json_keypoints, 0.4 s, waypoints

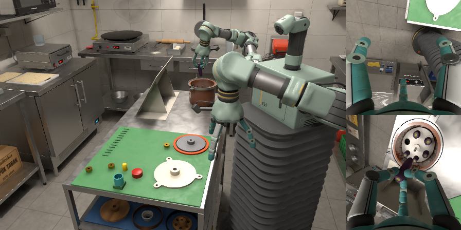R 114 -636 251, -1 -34 -94, 65 71 -26, 16, tips 0 -19 146, 9 5 143, -16 10 146. L 490 235 303, 0 0 -100, 0 -100 0, 142, tips 0 82 147, 71 -41 147, -71 -41 147. Base. Camera 905 842 779, -33 -82 -46, -92 39 -3
{"right": {"points": [115.3, -595.7, 363.6, 101.7, -649.0, 255.4, 125.5, -623.1, 245.8], "thumb": [0.0, -19.4, 146.0], "index": [8.9, 5.2, 142.7], "middle": [-16.4, 9.6, 146.0]}, "left": {"points": [490.1, 235.5, 422.6, 490.1, 154.4, 302.6, 490.2, 316.5, 302.5], "thumb": [0.0, 82.0, 146.6], "index": [71.1, -41.1, 146.5], "middle": [-71.1, -41.1, 146.5]}, "base": [0.0, 0.0, 0.000]}

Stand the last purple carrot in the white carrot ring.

{"right": {"points": [97.0, -611.0, 302.1, 65.2, -663.5, 198.5, 85.5, -659.1, 192.3], "thumb": [-1.0, -3.2, 138.0], "index": [8.9, 3.2, 142.6], "middle": [-1.4, -10.2, 134.0]}, "left": {"points": [490.1, 235.7, 422.8, 490.2, 154.5, 302.8, 490.3, 316.6, 302.7]}}
